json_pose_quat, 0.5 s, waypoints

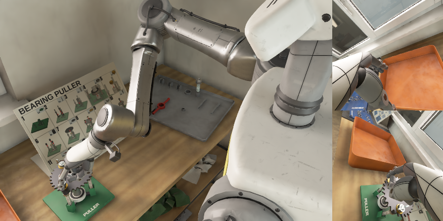R 524 27 159, 0 0 -100, 83 56 0, 0, tips 27 86 102, 31 116 132, 5 43 70, -11 41 63. L 596 376 341, 0 0 -100, -99 -11 0, 104, tips 9 10 133, 25 -112 135, 6 -113 135, -11 -113 131. Base. Camera 88 409 854, 33 -70 -63, -91 -42 0
{"right": {"position": [0.524, 0.027, 0.159], "rotation": [0.000, -0.468, -0.884, 0.002], "gripper": 0.000, "thumb": [0.027, 0.086, 0.102], "index": [0.031, 0.116, 0.132], "middle": [0.005, 0.043, 0.070], "ring": [-0.011, 0.041, 0.063]}, "left": {"position": [0.596, 0.376, 0.341], "rotation": [0.000, 0.745, -0.667, -0.003], "gripper": 0.104, "thumb": [0.009, 0.010, 0.133], "index": [0.025, -0.112, 0.135], "middle": [0.006, -0.113, 0.135], "ring": [-0.011, -0.113, 0.131]}, "base": [0.000, 0.000, 0.000]}

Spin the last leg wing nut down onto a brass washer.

{"right": {"position": [0.549, -0.002, 0.159], "rotation": [0.000, -0.466, -0.885, 0.000], "thumb": [0.028, 0.086, 0.102], "index": [0.032, 0.120, 0.130], "middle": [0.005, 0.043, 0.069]}, "left": {"position": [0.596, 0.375, 0.341]}}
